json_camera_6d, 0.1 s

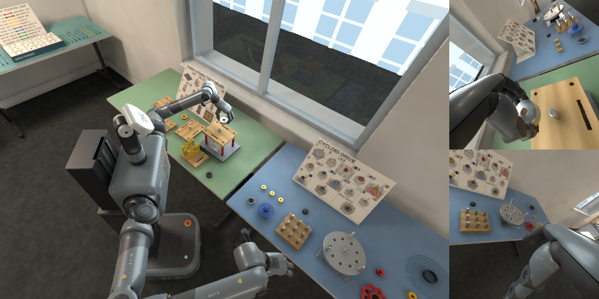R 165 419 829, -3 63 78, 100 -2 6, 96, tips 17 -13 122, 29 106 123, 6 107 125, -18 107 121. L -3 -182 1419, -2 63 78, -95 -25 17, 43, tips 16 -15 124, 26 -75 124, 6 -75 124, -14 -42 56. Base. Camera 1207, 3 -63 -78
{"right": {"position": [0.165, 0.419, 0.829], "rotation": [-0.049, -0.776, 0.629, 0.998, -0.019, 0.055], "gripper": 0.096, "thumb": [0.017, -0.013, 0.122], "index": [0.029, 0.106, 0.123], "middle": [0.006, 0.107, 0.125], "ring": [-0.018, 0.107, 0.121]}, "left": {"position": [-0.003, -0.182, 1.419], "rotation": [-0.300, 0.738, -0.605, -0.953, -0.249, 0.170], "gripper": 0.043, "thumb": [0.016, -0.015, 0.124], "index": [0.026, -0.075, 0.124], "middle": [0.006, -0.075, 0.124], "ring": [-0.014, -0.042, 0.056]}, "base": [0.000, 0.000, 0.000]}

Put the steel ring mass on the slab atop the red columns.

{"right": {"position": [0.165, 0.420, 0.829], "rotation": [-0.049, -0.776, 0.628, 0.998, -0.019, 0.054], "gripper": 0.096, "thumb": [0.017, -0.013, 0.122], "index": [0.029, 0.106, 0.124], "middle": [0.006, 0.107, 0.125], "ring": [-0.018, 0.107, 0.121]}, "left": {"position": [-0.025, -0.161, 1.394], "rotation": [-0.430, 0.690, -0.582, -0.902, -0.354, 0.247], "gripper": 0.028, "thumb": [0.020, -0.042, 0.118], "index": [0.025, -0.061, 0.122], "middle": [0.006, -0.062, 0.120], "ring": [-0.013, -0.043, 0.056]}, "base": [0.000, 0.000, 0.000]}
